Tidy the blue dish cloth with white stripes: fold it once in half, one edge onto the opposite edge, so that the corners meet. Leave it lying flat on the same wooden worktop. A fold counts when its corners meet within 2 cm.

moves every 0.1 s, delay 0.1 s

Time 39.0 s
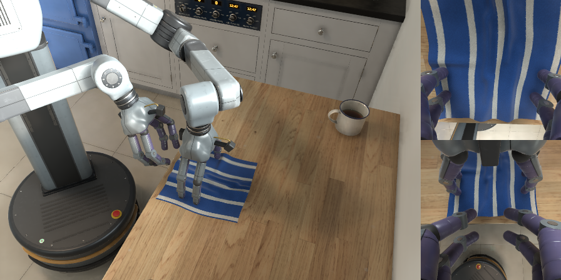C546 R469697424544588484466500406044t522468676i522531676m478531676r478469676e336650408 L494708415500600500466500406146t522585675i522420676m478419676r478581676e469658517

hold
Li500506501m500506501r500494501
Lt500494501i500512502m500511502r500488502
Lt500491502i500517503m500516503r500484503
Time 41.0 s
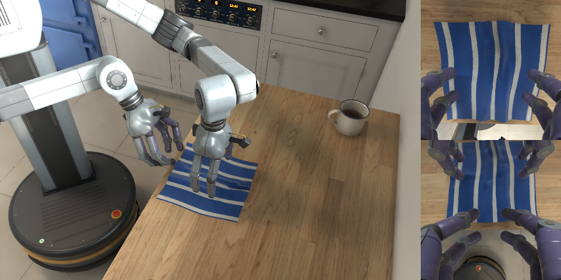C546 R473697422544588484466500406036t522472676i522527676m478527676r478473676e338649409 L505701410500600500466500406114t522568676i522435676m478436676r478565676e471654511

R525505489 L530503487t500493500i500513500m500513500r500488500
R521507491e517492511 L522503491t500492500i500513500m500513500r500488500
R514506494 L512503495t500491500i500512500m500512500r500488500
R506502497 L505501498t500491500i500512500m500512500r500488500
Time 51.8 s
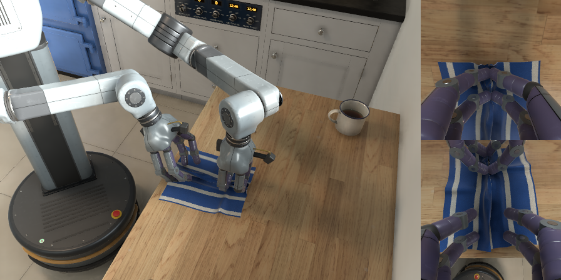C546 R483704416544588484466500406044t522469676i522531676m478531676r478469676e347647416 L517708405500600500466500406000t523504676i522492676m478492676r478508676e471652500

R500507499
hold
hold
Rt500505500i500494500m500496501r500504501
hold
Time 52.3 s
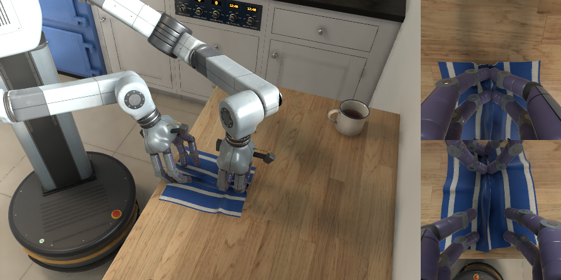C546 R483705415544588484466500406044t522469676i522531676m478531676r478470675e347647416 L517708405500600500466500406000t523504676i522492676m478492676r478508676e471651500

Rt500505500i500494500m500495500r500504500
Rt500505500i500494500m500494500r500506500
Rt500505500i500494500m500493500r500506500
Rt500505500i500494500m500494500
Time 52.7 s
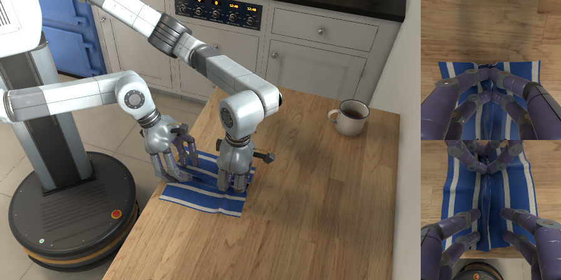C546 R483705415544588484466500406031t522475676i522525676m478529676r478472676e347647416 L517708405500600500466500406000t523504676i522492676m478492676r478508676e471652500

Rt500505500i500494500m500494500r500506500
Rt500505500i500494500m500493500r500506500
Rt500505500i500494500m500493500r500506500
Rt500505500i500494500m500493500r500506500
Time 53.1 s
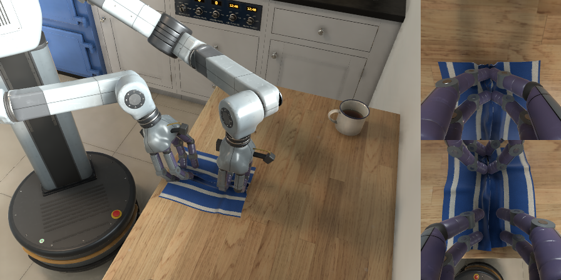C546 R483705416544588484466500406017t522481676i522518676m478524677r478476676e347647416 L517708405500600500466500406000t523504676i522492676m478492676r478508676e471652500

Rt500505500i500494499m500493499r500506499
Rt500505500i500494499m500493499r500506499
Rt500505500i500494500m500493499r500506500
Rt500505500i500495500r500505500
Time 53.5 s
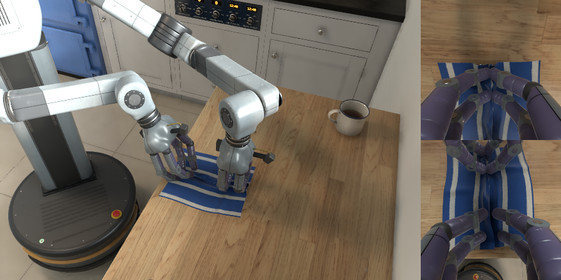C546 R483705415544588483466499406004t522487676i522511676m478520676r478483676e347647416 L517708405500600500466500406000t523504676i522492676m478492676r478508676e471652500

Rt500505500i500495500m500494500r500505500
Rt500505500i500494500m500495500r500505500
Rt500506499m500495500r500505500
Rt500507499i500494499m500495500r500505500
